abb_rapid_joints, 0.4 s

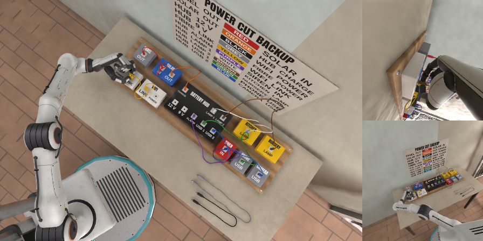R joints -64 68 59 -107 98 22, 585 464 66, 38 -85 -37, 92 39 5, 0, tips 23 53 154, 29 79 157, 9 64 89, -14 61 79, -31 59 72. Torso joints 487. Base. Camera 592 -3 1277, 7 13 -99, 86 -51 0
MoveAbsJ [-63.6,68.2,58.9,-107.0,98.2,22.0], vmax, fine, tool0;
g_MoveTo 0.0;
Set_thumb [23.3,52.7,153.7];
Set_index [28.7,79.5,156.8];
Set_middle [9.3,64.2,88.8];
Set_ring [-14.4,61.3,79.5];
Set_little [-31.4,59.1,72.4];
Set_torso [487.2];
Set_base [0.0,0.0,0.0];

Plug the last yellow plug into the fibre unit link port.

MoveAbsJ [-63.7,68.4,60.0,-107.8,98.2,24.0], vmax, fine, tool0;
Set_thumb [29.7,68.7,146.7];
Set_index [29.3,63.6,147.8];
Set_middle [9.3,64.2,88.7];
Set_ring [-14.7,61.6,79.1];
Set_little [-31.2,58.9,72.8];
Set_base [-0.2,-0.1,0.0];
